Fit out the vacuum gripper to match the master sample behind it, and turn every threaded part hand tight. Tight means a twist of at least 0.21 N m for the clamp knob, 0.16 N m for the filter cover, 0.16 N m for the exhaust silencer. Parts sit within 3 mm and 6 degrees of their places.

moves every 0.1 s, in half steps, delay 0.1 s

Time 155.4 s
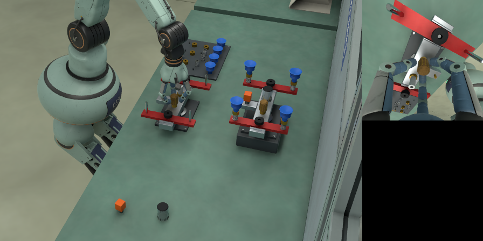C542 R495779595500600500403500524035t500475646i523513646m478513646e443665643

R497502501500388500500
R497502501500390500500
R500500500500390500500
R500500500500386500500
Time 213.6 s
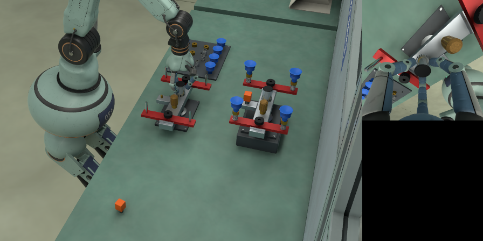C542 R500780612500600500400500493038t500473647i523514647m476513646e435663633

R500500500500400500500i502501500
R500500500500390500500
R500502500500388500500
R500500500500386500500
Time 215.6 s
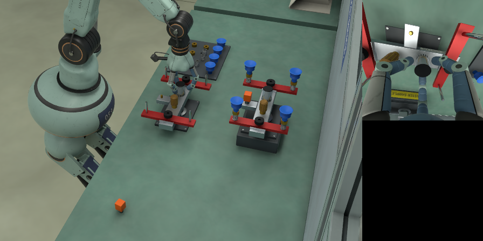C542 R499780612500600500543500590044t500470647i526515647m474515646e435663633

R500500500500388500500
R500500500500388500500
R500500500500386500500
R500500500500388500500
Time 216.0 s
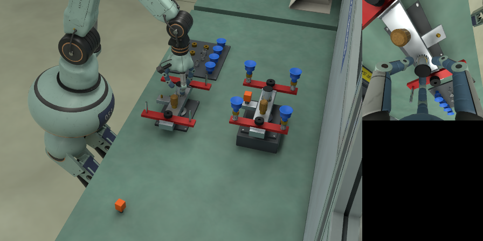C542 R499780612499600500469500595044t500470647i526515647m474515646e435663633

R500500500501396498500
R500500500501436498500
R500500500500478500500
hold
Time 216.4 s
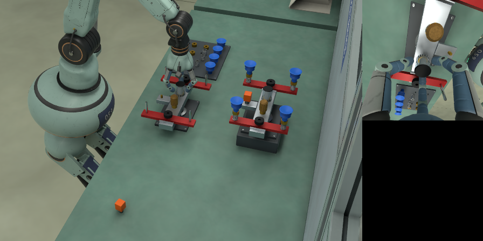C542 R499780612500600500414500552044t500470647i526515647m474515646e435663633

hold
hold
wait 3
R500502500500502500500t500505500i495497500m504498500
hold
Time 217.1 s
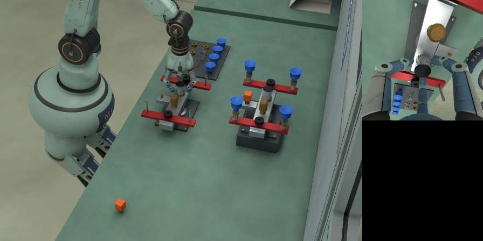C542 R500780612500600500415500552042t500471647i525515647m474515646e435663633

R500500500t500505500m504498500
R500498500500502500500t500505500i495497500m504498500
R500500500500504500500t500505500i495497500m504498500
R500500500500506500500t500505500i495497500m504498500
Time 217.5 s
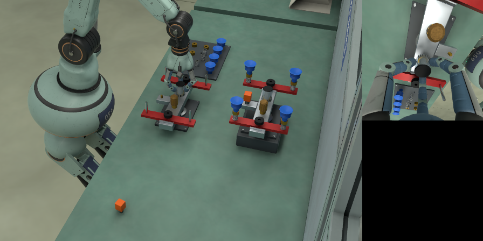C542 R500780612500600500415500553031t500477647i520512647m479512647e435663633

R500500500500514500500t500501499i498499499m501500500
R500500500500530500500t500510496i487492494m511493495
R500502500500564500500t500519490i476487485m522486487
R500502500500598500500t500525486i469483478m529482480
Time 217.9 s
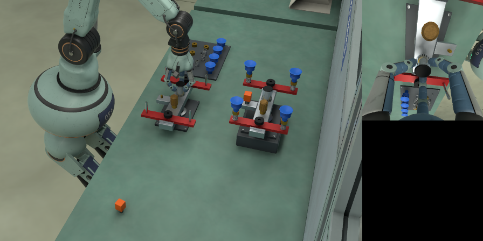C542 R499780612500600500433500574027t500479646i519510647m481512646e435663633

R500500500500612500500t500524487
R500500500500612500500
R500498500500614500500i470484480
R502498501500614500500m527482482
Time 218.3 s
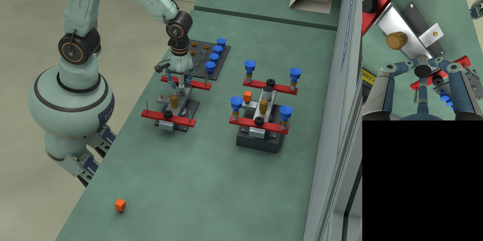C542 R499780612500600500513500599026t500480646i519510646m482512646e435663633

R502500501500614500500
R503500499500614500500
R503500499500614500500
R503500499500614500500
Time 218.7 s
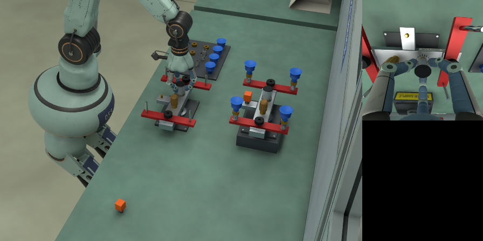C542 R499780612500600500578500562026t500480646i519510646m482512646e435663633

R501500498500614500500
R501500498500614500500
R501498498500614500500
R501498498501616498500i469485480m526482482
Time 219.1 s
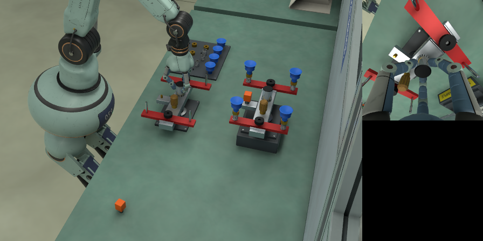C542 R499780613500600500595500469026t500479646i519510646m482512646e435663633

R501500498501614498500
R501498498500614500500
R501498498499614502500
R501498498500612500500
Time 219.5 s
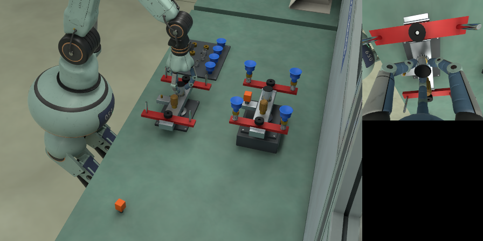C542 R500780613500600500538500408026t500479646i518510646m481511646e435663633

R499498497500616500500
R499498497500614500500
R499498497500614500500
R498498499498616499500
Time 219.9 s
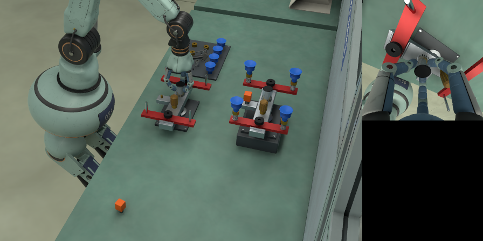C542 R500781612500600500453501412026t500479646i518510646m481511646e435663633

R498498499500614500500
R498498499500612500500
R498498499500614500500
R500498500500608500500
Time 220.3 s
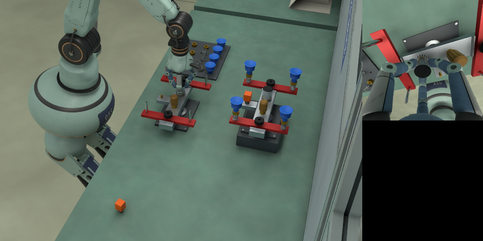C542 R500781612501600500402501480026t500479646i518510646m481511646e435663633

R500498500500564500500
R500498500500522500500
Rt500521490i472486483m524484484
Rt500516493i478490488m519486489
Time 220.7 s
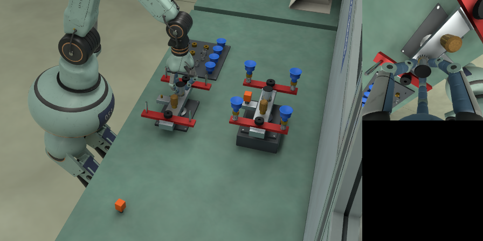C542 R500781612500600500400500509026t500480646i518511646m481511646e435663633

hold
hold
Rt500517492m520487488
hold
R499498502
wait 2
Rt500509497i488494495m511493495
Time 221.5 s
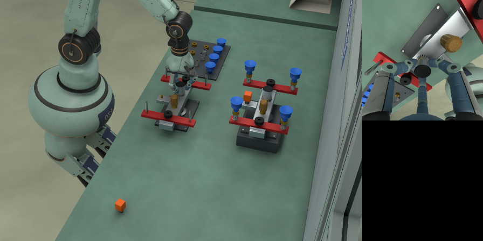C542 R500781612501600500400501509026t500479646i518511646m480511646e435663633

R500498500500498500500t500499500i499500500m501500500
R500498500500496500500t500498500i502501500m498501500
R500498500499490502500t500496500i503502500m497502500
R500500500499472502500t500493499i507504499m494504499
R500500500500452500500t500493500m494504500
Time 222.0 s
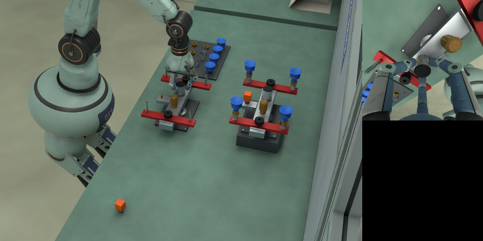C542 R500780612500600500400500502033t500475647i521513647m478512646e435663633

R500500500500426500500t500496500i505502500m497502500
R500500500500404500500
R500500500500394500500
R500500500500392500500
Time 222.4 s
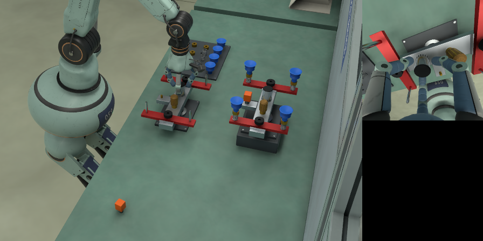C542 R500780612500600500417500444044t500470647i526515647m474515646e435663633

R500500500500392500500
R500500500500394500500
R500500500500392500500
R500500500502392501500
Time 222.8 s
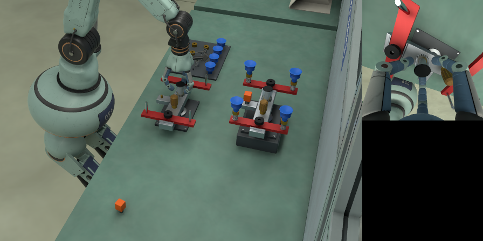C542 R500780612501600500486500401044t500470647i526515647m474515646e435663633

R500500500502394501500
R500500500500392500500
R500500500500394500500
R500500500500394500500
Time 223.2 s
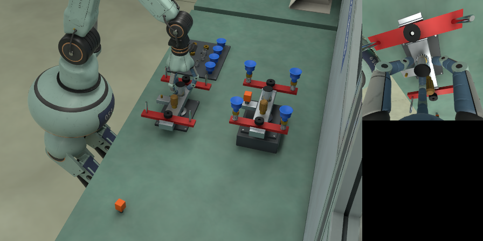C542 R500780612500600500563500422044t500470647i526515647m474515646e435663633

R500500500500392500500
R500500500500394500500
R500500500500392500500
R502500501500392500500
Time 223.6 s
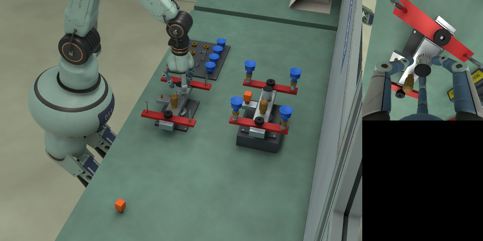C542 R500780612500600500600500492044t500470647i526515647m474515646e435663633

R502500501500394500500
R500500500500394500500
R500500500500394500500
R500500500500394500500
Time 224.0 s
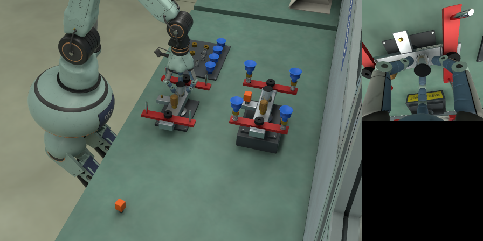C542 R500780612500600501573500568044t500470647i526515647m474515646e435663633

R500500500498394499500
R500500500498400499500
R500500500500438500500
R500500500500478500500
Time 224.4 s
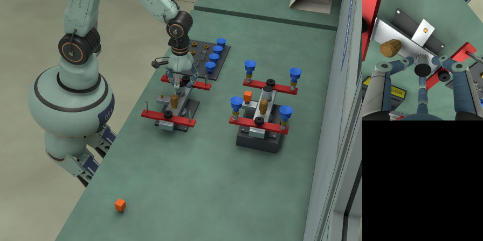C542 R500780612500600500507500600044t500470647i526515647m474515646e435663633

hold
hold
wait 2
R500502500
hold
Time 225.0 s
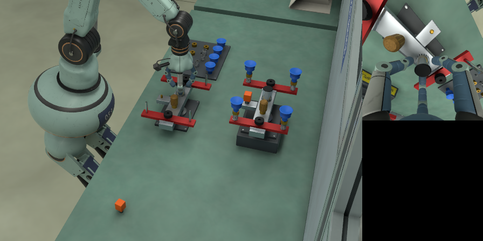C542 R500780612500600500503500600044t500470647i526515647m474515646e435663633

hold
hold
Rt500505500i496498500m504498500
R500500500500502500500
Rt500505500i496498500
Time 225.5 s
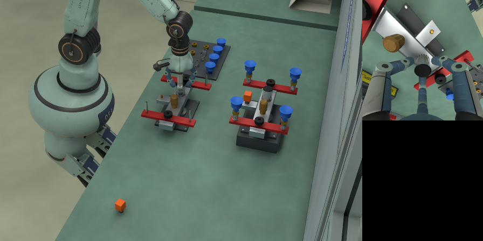C542 R500780612500600500504500600038t500474647i524514647m476514646e435663633

R500500500500502500500t500505500i496497500m504498500
R500500500500504500500t500505500i496497500
R500500500500506500500t500505500i496497500m504498500
R500500500500514500500t500499500i499500500
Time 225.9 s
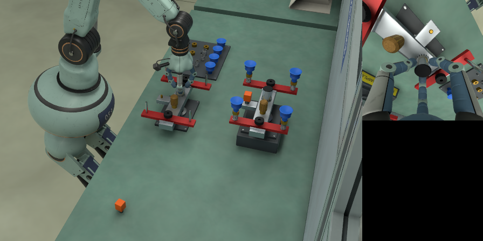C542 R500780612500600500507500600030t500477647i521512647m480512646e435663633

R500500500500528500500m504498500
R500500500500562500500t500507497i492496496m506496497
R500500500500594500500t500517493i481489490m516490491
R500502500500608500500t500522490i475486485m522486486
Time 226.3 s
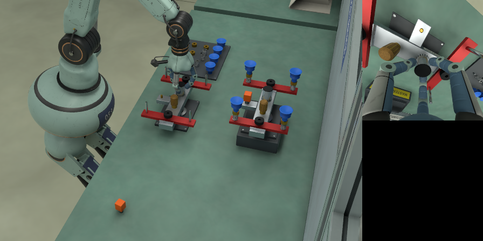C542 R500781612500600500550500587028t500478647i520511646m482512646e435663633

R500500500502612501500t500523489i473485484m524485485
R500500500502610501500t500524488i471484482m526483483
R500500500500610500500t500525487i470484481m527482481
R500500500498612499500
